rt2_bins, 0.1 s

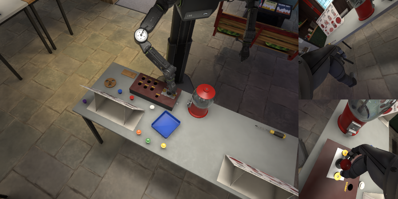R 457 -258 919, -32 -20 -92, 78 49 -38, 38, tips 12 13 105, 20 64 105, 6 64 105, -8 33 53, -18 33 48. L 308 374 953, 0 0 -100, -94 35 0, 33, tips 13 -8 92, 13 -70 93, 5 -37 62, -8 -34 55, -18 -33 50. Base. Camera 1244 -587 2090, -53 11 -84, 21 98 0

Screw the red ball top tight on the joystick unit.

0 127 128 128 128 128 172 135 128 128 128 128 128 128 128 128 128 128 128 128 128 128 128 128 128 128 128 128 128 150 128 128 128 128 128 128 128 128 128 128 128 128 128 128 128 128 128 128
